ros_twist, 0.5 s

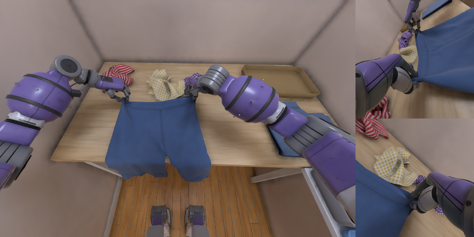R 559 -73 863, 4 1 -100, 98 20 4, 0, tips 15 41 123, 23 53 125, 5 52 124, -10 43 56. L 535 250 867, 1 -3 -100, -42 91 -3, 0, tips 17 -44 122, 24 -57 125, 6 -54 124, -10 -43 56. Base. Head 0 57. Camera 151 0 1313, 54 0 -84, 0 -100 0

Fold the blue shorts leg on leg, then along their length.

right_twist: {linear: {x: -0.034, y: -0.034, z: 0.106}, angular: {x: 0.03, y: -0.10, z: 0.00}}
right_gripper: {position: 0.000}
right_thumb: {thumb_x: 0.000, thumb_y: 0.000, thumb_z: 0.000}
right_index: {index_x: 0.000, index_y: 0.000, index_z: 0.000}
right_middle: {middle_x: 0.000, middle_y: -0.002, middle_z: -0.001}
right_ring: {ring_x: 0.000, ring_y: 0.000, ring_z: 0.000}
left_twist: {linear: {x: -0.024, y: -0.031, z: 0.095}, angular: {x: -0.10, y: -0.05, z: 0.02}}
left_gripper: {position: 0.000}
left_thumb: {thumb_x: 0.000, thumb_y: 0.000, thumb_z: 0.000}
left_index: {index_x: 0.000, index_y: 0.000, index_z: 0.000}
left_middle: {middle_x: 0.000, middle_y: 0.000, middle_z: 0.000}
left_ring: {ring_x: 0.000, ring_y: 0.000, ring_z: 0.000}
cmd_vel: {linear: {x: 0.000, y: 0.000}, angular: {z: 0.000}}
head: {pan: 0.00, tilt: 0.00}
